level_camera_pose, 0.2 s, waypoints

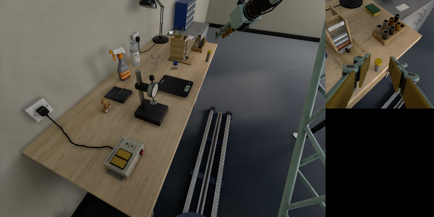R 390 372 980, -20 72 66, 96 0 29, 46. Base. Camera 607, 0 75 66, 100 0 0
R598593495480572566596500529046 B500500500

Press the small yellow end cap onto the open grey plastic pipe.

done
